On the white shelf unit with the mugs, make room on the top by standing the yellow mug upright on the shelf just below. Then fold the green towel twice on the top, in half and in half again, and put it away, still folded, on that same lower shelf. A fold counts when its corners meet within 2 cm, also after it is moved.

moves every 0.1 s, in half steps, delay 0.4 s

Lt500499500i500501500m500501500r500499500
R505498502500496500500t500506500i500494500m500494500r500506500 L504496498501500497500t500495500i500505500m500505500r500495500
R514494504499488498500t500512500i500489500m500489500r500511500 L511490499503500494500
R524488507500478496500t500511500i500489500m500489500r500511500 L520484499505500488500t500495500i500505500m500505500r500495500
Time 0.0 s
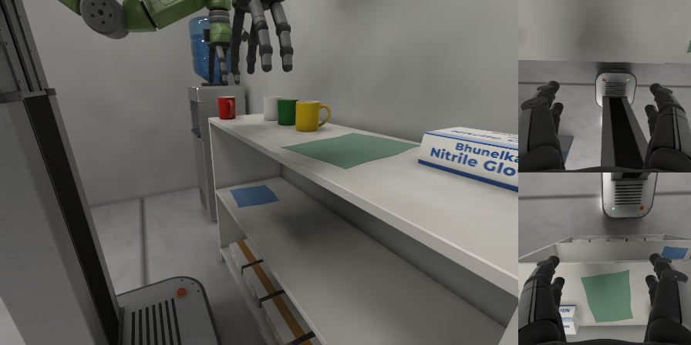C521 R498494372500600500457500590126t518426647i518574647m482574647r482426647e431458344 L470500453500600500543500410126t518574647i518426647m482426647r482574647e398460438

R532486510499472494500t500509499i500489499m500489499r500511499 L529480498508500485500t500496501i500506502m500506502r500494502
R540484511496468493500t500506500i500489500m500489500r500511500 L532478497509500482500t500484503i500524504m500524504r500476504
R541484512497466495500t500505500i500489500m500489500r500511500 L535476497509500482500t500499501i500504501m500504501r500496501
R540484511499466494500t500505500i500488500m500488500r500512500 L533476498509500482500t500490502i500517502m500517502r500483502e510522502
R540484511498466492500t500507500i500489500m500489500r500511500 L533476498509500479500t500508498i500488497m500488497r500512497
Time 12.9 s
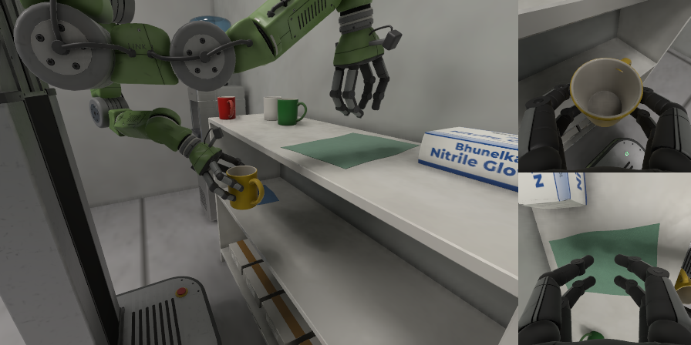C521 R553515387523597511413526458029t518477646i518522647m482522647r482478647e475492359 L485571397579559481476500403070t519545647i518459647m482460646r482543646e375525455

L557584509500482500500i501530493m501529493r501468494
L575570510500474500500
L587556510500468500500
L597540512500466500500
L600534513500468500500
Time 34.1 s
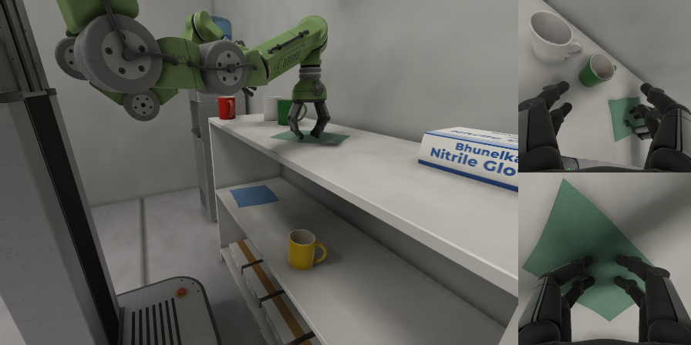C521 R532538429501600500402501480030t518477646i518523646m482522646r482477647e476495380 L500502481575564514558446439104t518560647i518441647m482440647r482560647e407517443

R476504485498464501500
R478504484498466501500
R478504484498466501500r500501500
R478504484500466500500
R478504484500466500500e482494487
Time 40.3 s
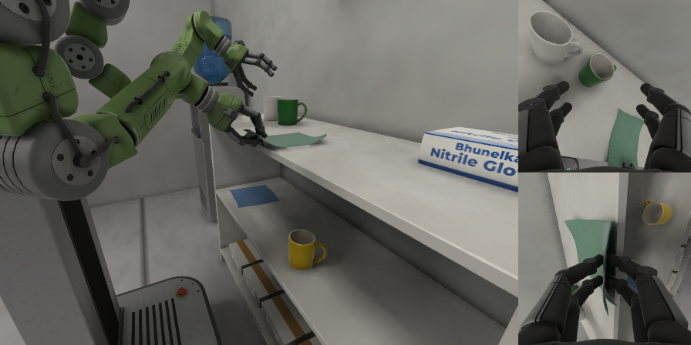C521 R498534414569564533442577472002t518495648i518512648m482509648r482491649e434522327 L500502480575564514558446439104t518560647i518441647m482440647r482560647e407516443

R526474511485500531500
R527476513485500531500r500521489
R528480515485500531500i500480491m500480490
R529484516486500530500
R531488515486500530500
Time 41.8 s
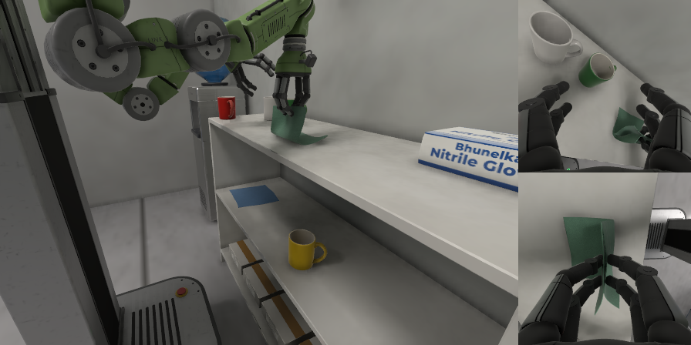C521 R521522426495600497410494457000t518495647i518511647m482508647r482492648e472483378 L500502481575564514558446439104t518560647i518441647m482440647r482560647e407516443

hold
R497502499
hold
hold
hold
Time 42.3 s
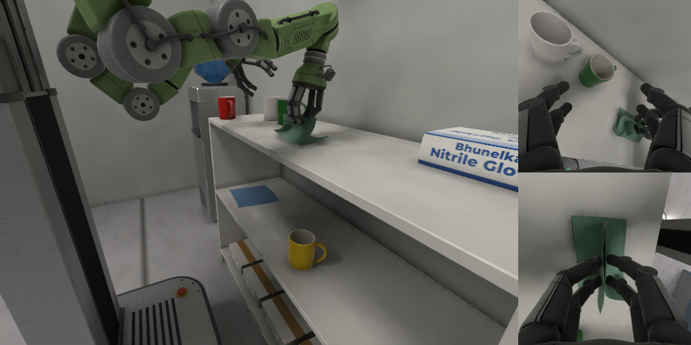C521 R528528429481598491412479458000t518495647i518510647m482508647r482492648e482479385 L500502481575564514558446439104t518560647i518441647m482440647r482560647e407516443

hold
hold
hold
Rt500511495i500484493m500484492r500517491
R502500499t500497498i500498497m500499497r500502496
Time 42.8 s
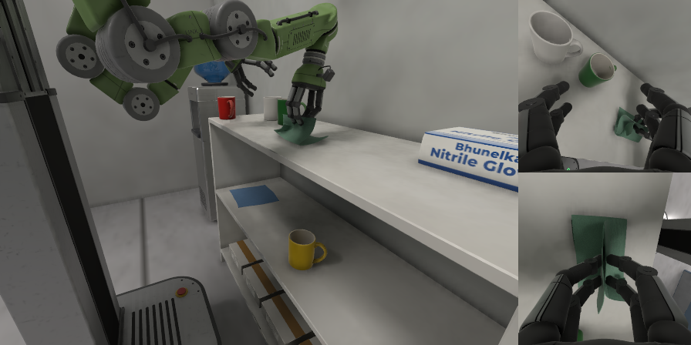C521 R528529429482598491412479458000t518495647i518510647m482508647r482492648e482479385 L500502481575564514558446439104t518560647i518441647m482440647r482560647e407516443

R504500500t500481499i500514499m500516499r500484498
R508500502t500477499i500520500m500522500r500479499
R514498506502500495500t500479500i500520501m500523501r500478500
R523498510505500488500t500490500m500513500r500488500e506508506
R531500515508500485500t500497500i500504500m500505500e504510503
R533496516509500482500e506518503 Le499496498
R527480513509500482500m500499500
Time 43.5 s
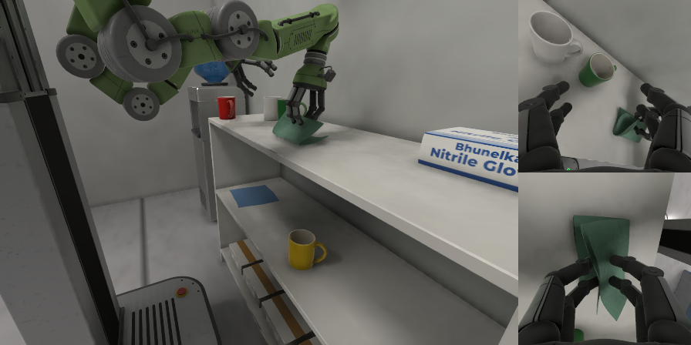C521 R529529430481598491412479458024t518479647i518519646m482518646r482482646e483479385 L500502481575564514558446439104t518560647i518441647m482440647r482560647e407516443

R513468507509500484500
R481474490506500490500
R453490475502500495500e456506469 Le501502502
R444504471501500497500e454510468
R449510473e460512471 Le500500500
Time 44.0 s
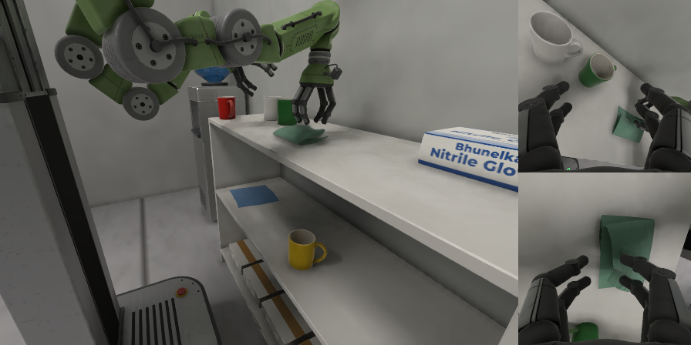C521 R538526434496600498410496457045t518469647i518530647m482530647r482470646e483483386 L500502481575564514558446439104t518560647i518441647m482440647r482560647e407516443

R468508483
hold
hold
hold
hold
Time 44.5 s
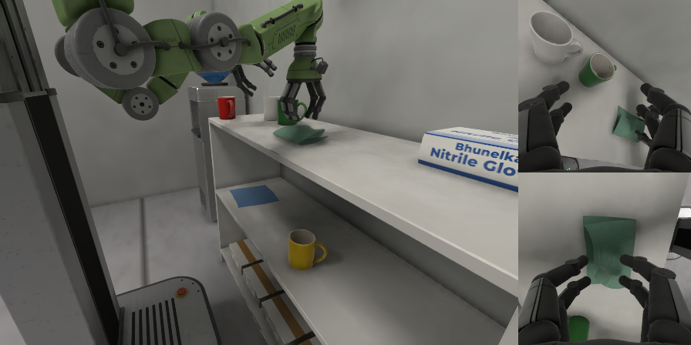C521 R528525429501600500410501457045t518469647i518530647m482530647r482470646e473485379 L500502480575564514558446439104t518560647i518441647m482440647r482560647e406516443

hold
R498498496
R498498496
hold
hold
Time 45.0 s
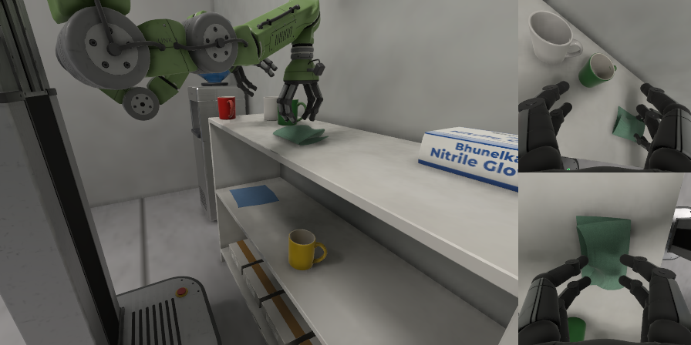C521 R527526429500600500410500457044t518469647i518530647m482530647r482470646e472485378 L500502481575564514558446439104t518560647i518441647m482440647r482560647e407516443

R497500499500492500500t500503500i500497500m500497500r500502500
R496500502500484500500t500505500i500495500m500495500r500504500
R494502506500476500500t500505500m500495500
R493502508500468500500t500505500i500495500m500495500r500504500
R493502508500466500500t500501500i500499500m500499500r500501500
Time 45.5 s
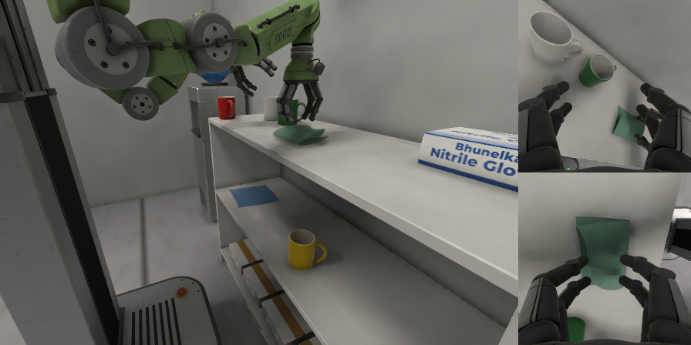C521 R527526428500600500411500455044t518470647i518530647m482529647r482470646e472485378 L500502481575564514558446439104t518560647i518441647m482440647r482560647e407516443

R493500508500466500500t500504499i500494499m500494499r500505499
R492502506500466500500t500501500i500499500m500499500r500501500
R493502508500464500500t500502499i500497499m500497499r500503499
R493502508500464500500t500506499i500491498m500491498r500508499
R493502508502466499500t500500501i500501501m500501501r500501501
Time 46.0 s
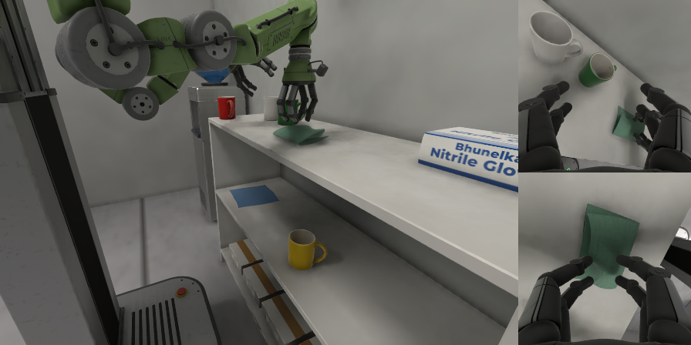C521 R525526431500600499427500431032t518476646i518524646m482524646r482475646e472484379 L500502481575564514558446439104t518560647i518441647m482440647r482560647e407516443

R492502506502466499500m500503501
R494504506500466500500i500505501
R495510503500466500500t500498500
R495516503500468500500i500501500
R496522502500478500500
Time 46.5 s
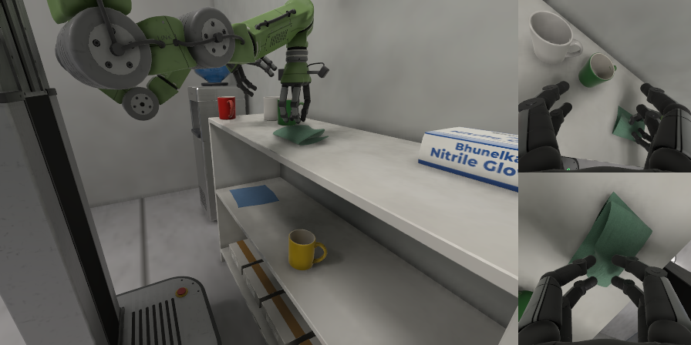C521 R524527434500600500454500411026t518479647i518521646m482520646r482479646e471483380 L500502481575564514558446439104t518560647i518441647m482440647r482560647e407516443

R497524499500488500500
R499524498
R499522498
R499520498
R497514499
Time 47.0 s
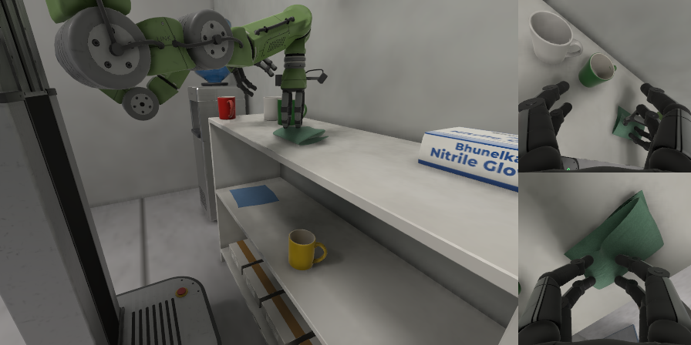C521 R523532434500600499476499403030t518477647i518523647m482523647r482478647e470484380 L500502481575564514558446439104t518560647i518441647m482440647r482560647e407516443

Rr500499500
R499510498
Ri500502501
hold
Rt500497500i500505502m500503500r500495501
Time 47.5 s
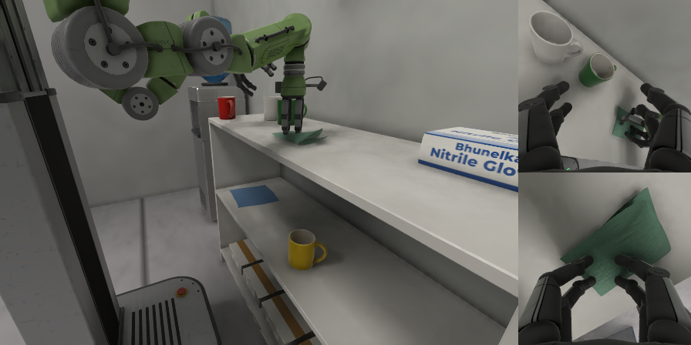C521 R523536435501600500477500403029t518477647i518522646m482523647r482478646e470486380 L500502480575564514558446439104t518560647i518441647m482440647r482560647e407516443

R499506498t500492500i500512502m500509500r500488501
R498504501t500490500i500516501m500511500r500483500
R499506503i500517501r500484500
R499504503i500516501r500488499
R499504503i500514501
R499504503r500501500
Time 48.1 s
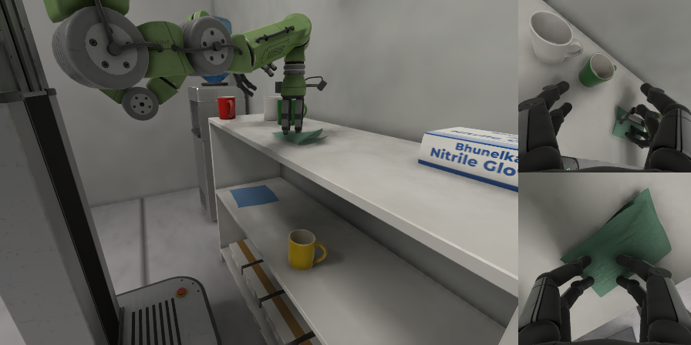C521 R523536435501600499477500403041t518470647i518527646m482530647r482470647e471486380 L500502481575564514558446439104t518560647i518441647m482440647r482560647e407516443

R499504503i500508501m500499500r500506501
R499504503m500498500
Ri500504502m500497500
R499502498i500502502r500502500
R499488498i500501502
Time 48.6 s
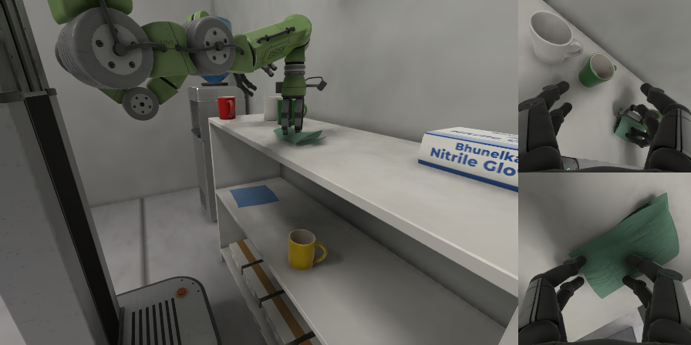C521 R523536437501600499477499403056t518466647i518539646m482536647r482461646e471486381 L500502481575564514558446439104t518560647i518441647m482440647r482560647e407516443

R498474496i500499501r500501500
R499468494503506501500i500498500
R501468493502514499500i500495499m500500499
R500478491500522500500i500495499m500501500
R499486489500528500500i500496499m500501500
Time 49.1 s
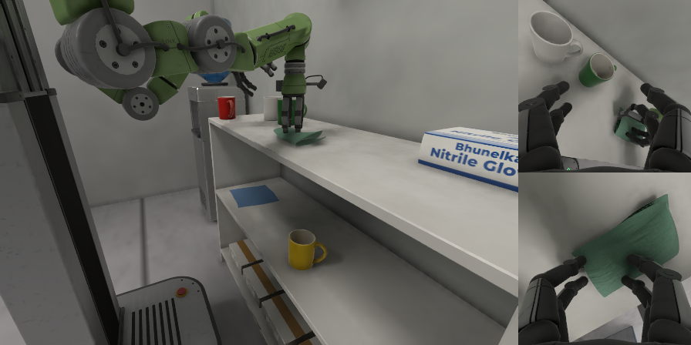C521 R523533437500600499477499403058t518466647i518541648m482533647r482465647e472484382 L500502481575564514558446439104t518560647i518441647m482440647r482560647e407516443

R501492488500532500500
R501494488500534500500
R500496487500532500500i500499500
R500496487500532500500
R500494487500532500500
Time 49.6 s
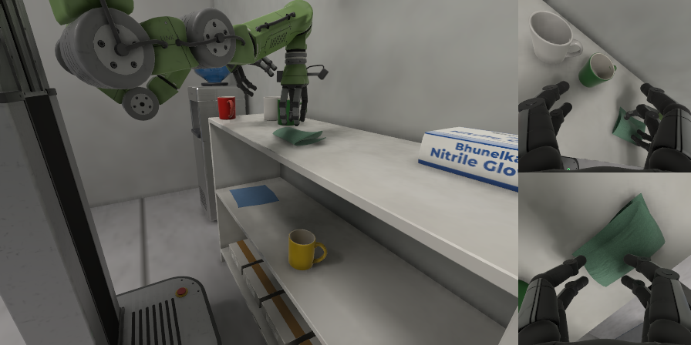C521 R524528435500600500456500410053t518466647i518535647m482534647r482466647e472483381 L500502481575564514558446439104t518560647i518441647m482440647r482560647e407516443

R500496487500532500500
R501496488500532500500
R501494488500532500500
R501494488500532500500
R500496487500530500500
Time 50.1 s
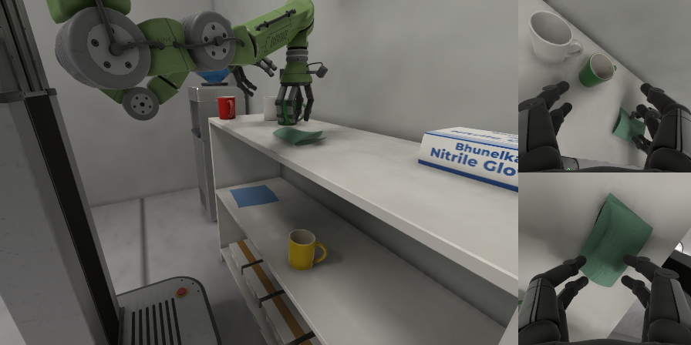C521 R524527432500600500433500426052t518466647i518534647m482534647r482466647e471484379 L500502481575564514558446439104t518560647i518441647m482440647r482560647e407516443

R500496487500528500500
R501496488500524500500
R499496494500514500500
hold
hold
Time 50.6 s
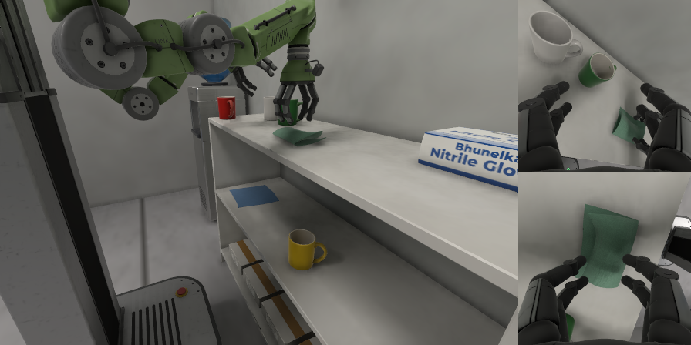C521 R525526429501600500413500451052t518466647i518534647m482534647r482466647e471486378 L500502481575564514558446439104t518560647i518441647m482440647r482560647e407516443

hold
hold
R480506492499508503500t500503500i500497500m500497500r500503500
R460512485498516505500r500504499
R457520482497516504500t500506499i500491498m500491498r500509498
R463528486497514504500t500501500i500499500m500499500r500501500
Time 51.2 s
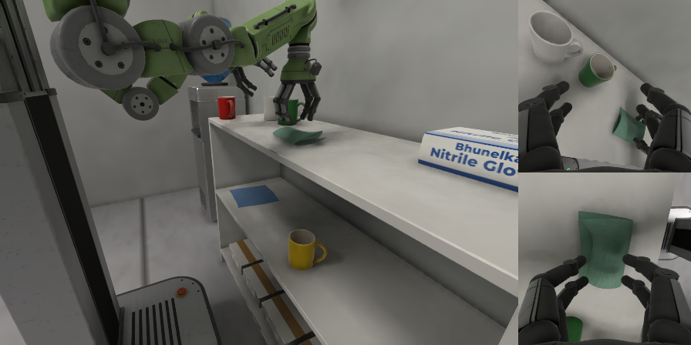C521 R525526428500600500410500457052t518466647i518534647m482534647r482466647e471486377 L500502481575564514558446439104t518560647i518441647m482440647r482560647e407516443

R477532492499508503500t500505499i500493499m500493499r500507499
R491532496t500499500i500502501m500502501r500498501
R499530498
R496526497
R482518487500496500500t500499501r500496501
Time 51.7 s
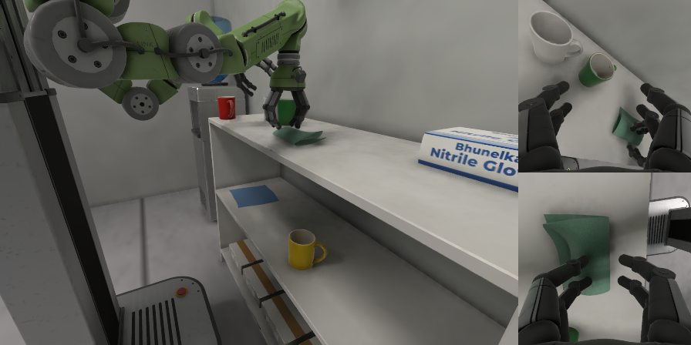C521 R516531425497600498405497468042t518471646i518529646m482529646r482471646e466490374 L500502480575564514558446439104t518560647i518441647m482440647r482560647e407516443

R465514476498492501500r500495502
R449514468498490501500r500496502
R439514462498488501500r500498502e456520460
R438516460498488501500r500499502e454524456
R445516464499490498500r500501502e455524458 Le504502503
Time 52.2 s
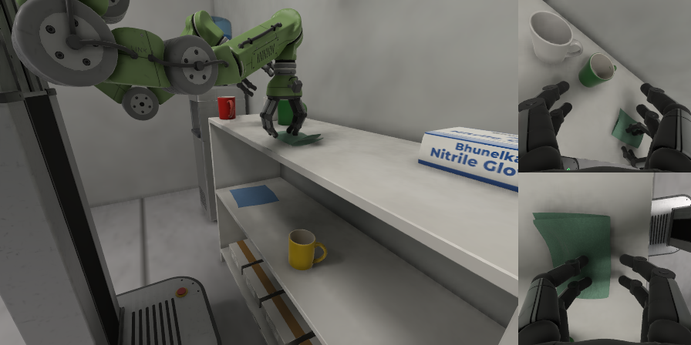C521 R514535424499600500406499466045t518469646i518530647m482530647r482471645e464495372 L500502481575564514558446439104t518560647i518441647m482440647r482560647e407516443

R459520474503492489500r500503502
R471524484508496480500
R475526486509500475500t500503499i500498499m500498499r500503500
R477526487511500474500t500508498i500492498m500492498r500510498
R480526488511500474500t500512497i500486496m500486496r500517496
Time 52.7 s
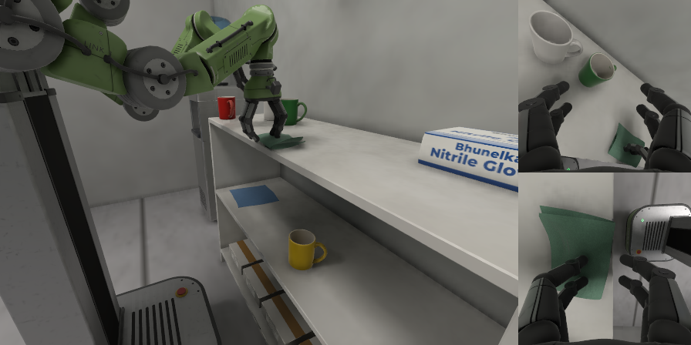C521 R500536415507600504410508457046t518468647i518530647m482530647r482465647e449502358 L500502480575564514558446439104t518560647i518441647m482440647r482560647e407517443

R481524490511500474500t501514497i500484496m500484496r500521496
R484524491511500474500i500489498m500489498r500517497
R486524491511500474500t500507499i500495500m500497500r500510499
R487526493511500474500t500506500i500499501m500501502r500507500
R489528492513500473500t500506499i500502501m500503502r500505500
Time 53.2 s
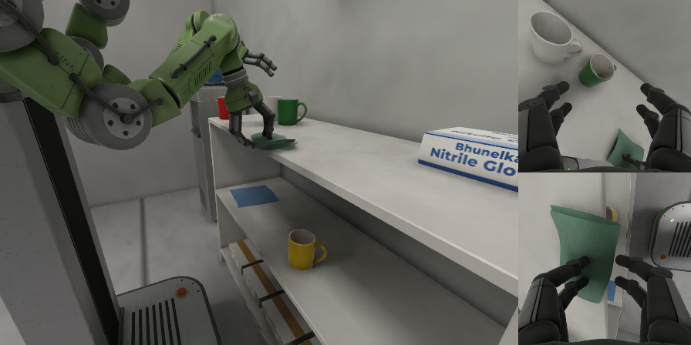C521 R495538413535592517417539460031t518474645i518520644m482518643r482471645e438515344 L500502480575564514558446439104t518560647i518441647m482440647r482560647e407517443

R492528493513500473500t500505499i500503501m500505502r500504499
R495528496513498473500t500505499i500504501m500506502r500504499
R499520498510498477500i500504502m500505502r500504500
R503512501507498483500t500505500i500505502m500504501r500503500
R504508503504500491500t500504500i500505502
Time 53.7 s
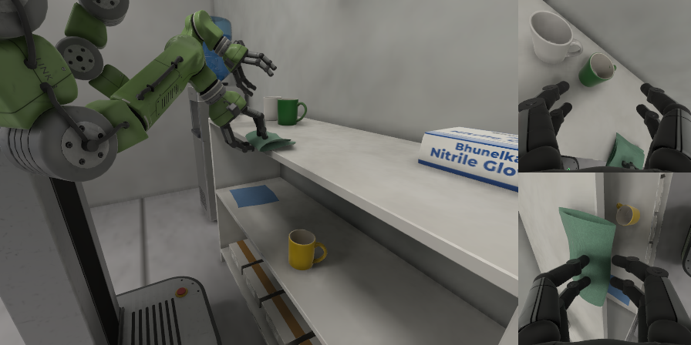C521 R493540412559575528432566468031t519471647i518518644m482517644r482469646e433519326 L499501480575564514558446439104t518560647i518441647m482440647r482560647e407517443

hold
hold
Rm500501500r500501500
hold
Ri500504501
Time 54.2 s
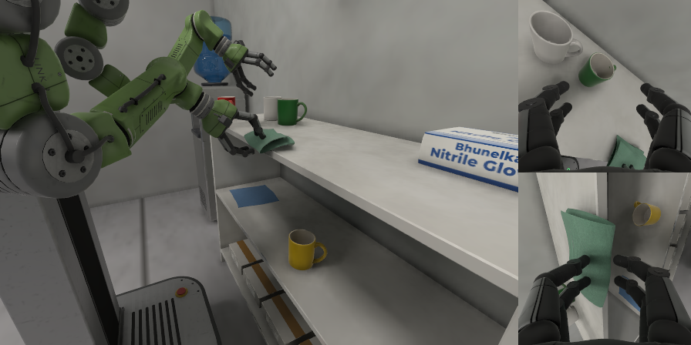C521 R493540412570564533443577473033t518472647i518521645m482523646r482470646e435520318 L499501480575564514558446439104t518560647i518441647m482440647r482560647e407517443

hold
Rt500506499i500498500m500495499r500506499
R505504502t500510498i500492499m500490498r500512498
R508500502t500511497i500488497m500488497r500513497
R505498502t500511497i500490497m500490497r500512497
R503498501t500510498i500491498m500493498r500510498
R503498501i500492498r500510498
R503496501i500492498m500495499
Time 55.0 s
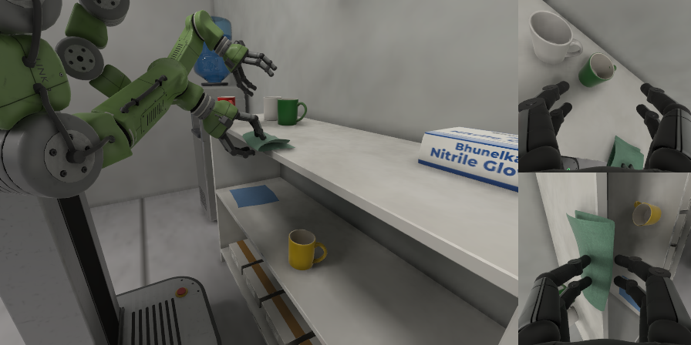C521 R494541412570564533443577472030t518474646i518520645m482520645r482473646e434520319 L500502480575564514558446439104t518560647i518441647m482440647r482560647e407517443

R501496502t500509498i500491498m500494499r500510498
R503496501m500494499
R504494503t500508498i500491498m500493499r500509498
R504494503t500508498i500491497m500493498r500510497
R503494501m500493498
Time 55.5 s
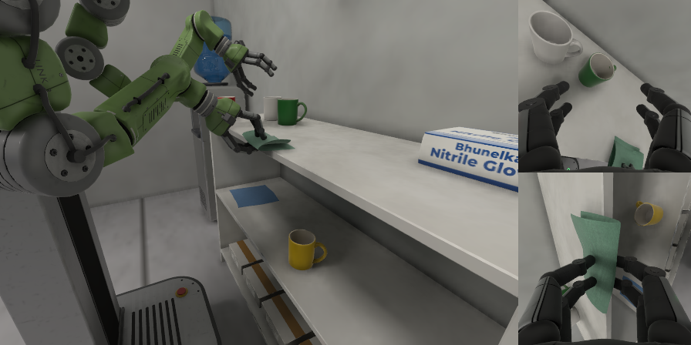C521 R495539413569564533442577472017t518481646i518515644m482512644r482480645e434520320 L500502480575564514558446439104t518560647i518441647m482440647r482560647e407517443

R500486500t500507498i500492497m500493498r500510497
R500474500i500492497
R495460498t500507498i500492498m500493498
R488448495t500507498i500492498r500509498
R479450491m500492497r500509497
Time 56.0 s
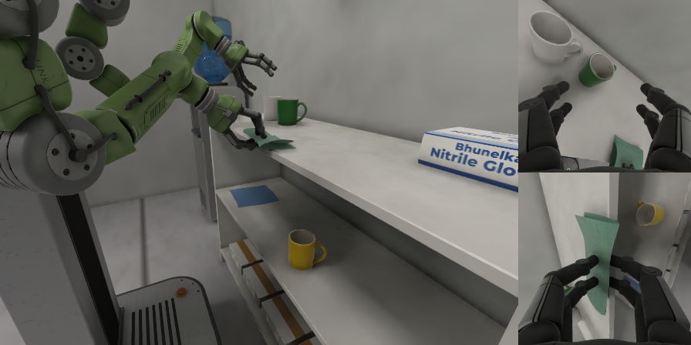C521 R496538413569564533442577472010t518485645i518511644m482510644r482483645e434520321 L500502480575564514558446439104t518560647i518441647m482440647r482560647e407517443

R472458485t500508497i500492497
R476474488i500491497m500491497r500509497
R488490495
R497498499r500510497
hold
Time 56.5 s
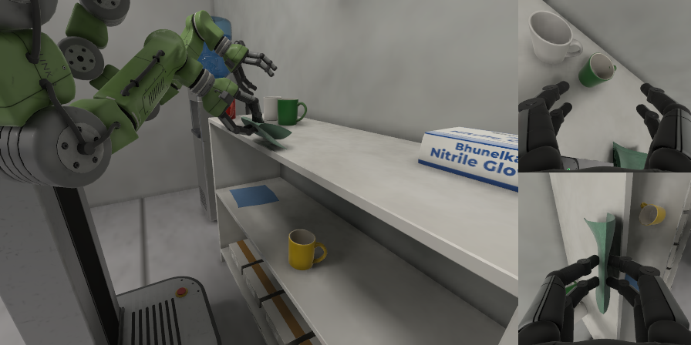C521 R493527412569564533442577472007t518487646i518509644m482509644r482485645e435518323 L500502480575564514558446439104t518560647i518441647m482440647r482560647e407517443

Rt500509497r500510496
hold
Rm500491496r500510496
R500502500i500490496m500490496
Rr500511496
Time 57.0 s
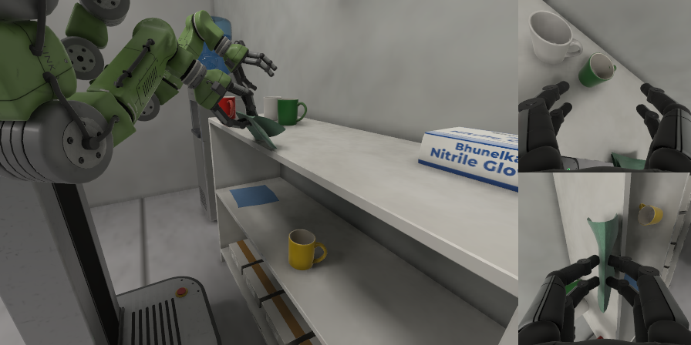C521 R490524411569564533442577472006t519487646i518509645m482509645r482486646e437517322 L500502480575564514558446439104t518560647i518441647m482440647r482560647e407517443

hold
R498498501
hold
hold
hold
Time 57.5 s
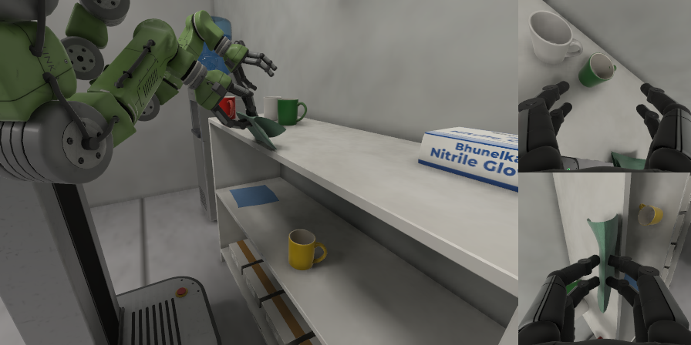C521 R491524411569564533442577472006t519487646i518509645m482509645r482486646e437517322 L500502480575564514558446439104t518560647i518441647m482440647r482560647e407517443

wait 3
R488500499500492500500
R475502500502482499500
R463502499501474497500
R454502499501468497500
R453504500502464499500
R455510501502464499500
R459524504502470499500
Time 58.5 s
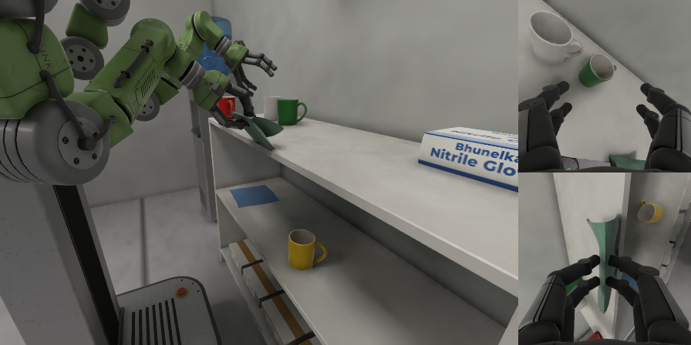C521 R488524411567564538444577469006t519487646i518509645m482509645r482486646e437516318 L500502480575564514558446439104t518560647i518441647m482440647r482560647e407517443

R462540509502476499500
R471568513502484499500
R480592517
R488602520
R491604521
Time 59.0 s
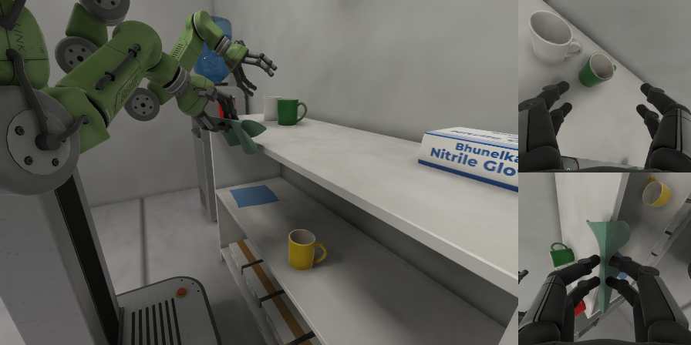C521 R476527412554562557458578454006t519487646i518509645m482509645r482486646e439512304 L500502480575564514558446439104t518560647i518441647m482440647r482560647e407517443

R490604519
R490604519
R490604519
R490602519
R490602519
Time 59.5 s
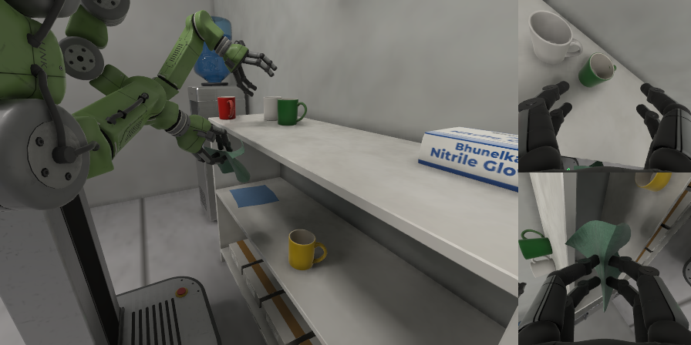C521 R471551417550561561461579452006t519487646i518509645m482509645r482486646e443516302 L500502480575564514558446439104t518560647i518441647m482440647r482560647e407517443

R495600521
R510596527500500500500
R528588535500504500500
R550566544501510497500
R572542550504514495500
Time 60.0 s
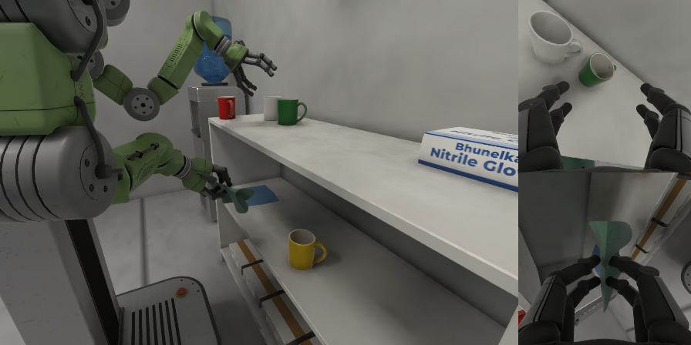C521 R468583424550561561461579452006t519487646i518509645m482509645r482486646e444525313 L500502480575564514558446439104t518560647i518441647m482440647r482560647e407517443

R585520550504516495500
R592506549504518495500
R594502550503518494500
R594500550503518494500t500509496
R594500550504516495500
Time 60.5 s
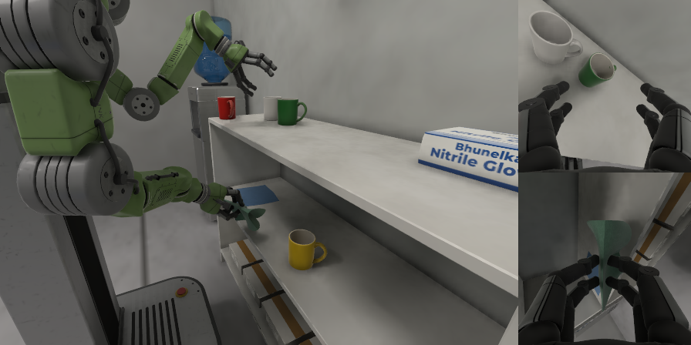C521 R479601434555559559460581457006t519487646i518509645m482509645r482486646e439531327 L500502480575564514558446439104t518560647i518441647m482440647r482560647e407517443

R594500550504516495500
R594500550503518494500
R588506546502518495500
R559532530500514500500
R521560509497508504500e539470581
